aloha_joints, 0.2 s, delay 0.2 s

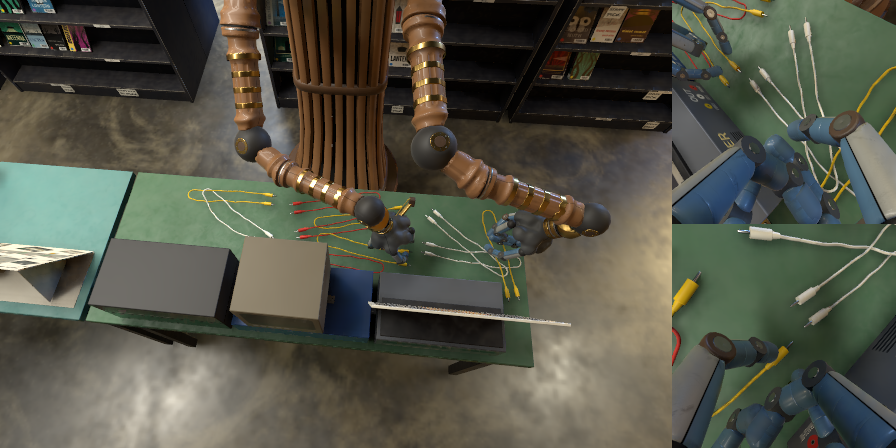R joints 2 44 -66 79 53 -76 58, 612 266 847, -3 43 -90, 100 7 0, 28, tips 0 -22 177, -26 0 114, 0 25 179, -34 0 132. L joints 0 73 96 76 -73 -116 -88, 607 512 936, -10 -57 -82, -98 18 0, 21, tips 0 19 176, -25 0 114, 0 -22 179, 12 0 157. Torso joints 408. Base. Camera 1098 121 2061, -41 -6 -91, -9 100 -3
[0.000, 1.271, 1.671, 1.322, -1.276, -2.017, -1.544, 0.11, 0.000, 0.019, 0.176, -0.025, 0.000, 0.114, 0.000, -0.022, 0.179, 0.012, 0.000, 0.157, 0.039, 0.773, -1.160, 1.386, 0.931, -1.322, 1.018, 0.14, 0.000, -0.022, 0.177, -0.026, 0.000, 0.114, 0.000, 0.025, 0.179, -0.034, 0.000, 0.132, 0.408, 0.000, 0.000, 0.000]

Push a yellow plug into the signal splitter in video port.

[0.000, 1.271, 1.671, 1.321, -1.276, -2.016, -1.544, 0.11, 0.000, 0.019, 0.176, -0.025, 0.000, 0.113, 0.000, -0.022, 0.179, 0.014, 0.000, 0.155, 0.051, 0.738, -1.177, 1.423, 0.838, -1.288, 1.119, 0.14, 0.000, -0.022, 0.176, -0.026, 0.000, 0.114, 0.000, 0.025, 0.179, -0.034, 0.001, 0.133, 0.409, 0.000, 0.000, 0.000]
